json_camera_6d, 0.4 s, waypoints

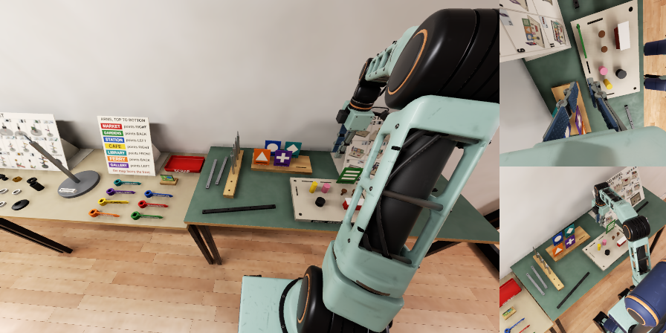R 348 -63 658, 0 69 72, -7 72 -69, 25. Base. Camera 618, 0 -70 -72
{"arm": {"position": [0.348, -0.063, 0.658], "rotation": [0.997, 0.051, -0.053, -0.073, 0.718, -0.692], "gripper": 0.025}, "base": [0.000, 0.000, 0.000]}

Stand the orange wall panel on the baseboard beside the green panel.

{"arm": {"position": [0.214, -0.101, 0.688], "rotation": [0.996, 0.065, -0.063, -0.090, 0.716, -0.692], "gripper": 0.025}, "base": [0.000, 0.000, 0.000]}
